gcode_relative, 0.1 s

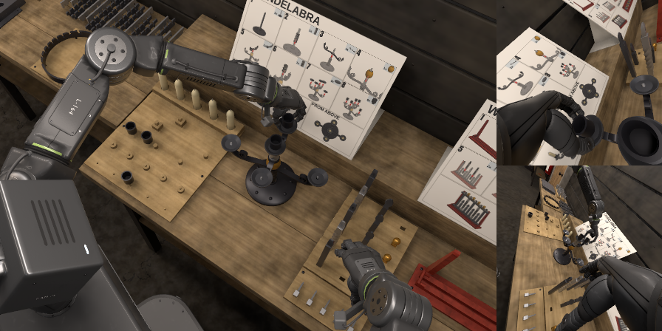R 471 -226 324, 0 0 -100, 44 90 0, 81, tips 13 -10 103, 18 89 104, 3 89 105, -11 90 102, -24 88 86. L 655 166 202, -2 0 -100, -97 25 2, 37, tips 13 -15 104, 20 -65 105, 5 -63 106, -8 -33 52, -18 -33 46. Base. Camera 188 -290 1190, 28 37 -89, 80 -59 1

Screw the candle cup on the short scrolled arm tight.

T2 G91 G1 X0.0 Y0.0 Z0.0 A-0.4 B0.0 C12.2 S36.0
T2 M100 (ring) 0.1 -0.1 1.0
T2 M100 (little) -0.1 0.4 1.3
